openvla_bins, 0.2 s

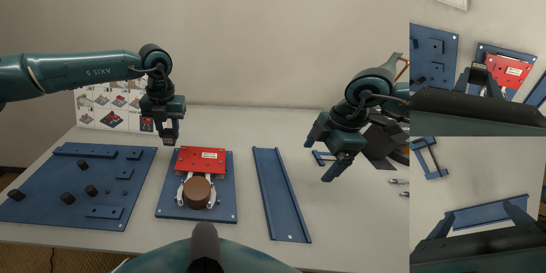R 311 63 443, 0 74 67, -9 66 -74, 110. L -110 -9 491, -1 74 67, 100 6 -6, 35. Base. Head 0 42. Camera 1279, 0 -74 -67

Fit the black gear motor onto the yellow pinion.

128 128 128 128 128 128 255 163 131 124 128 130 128 1 128 128 128 128 128
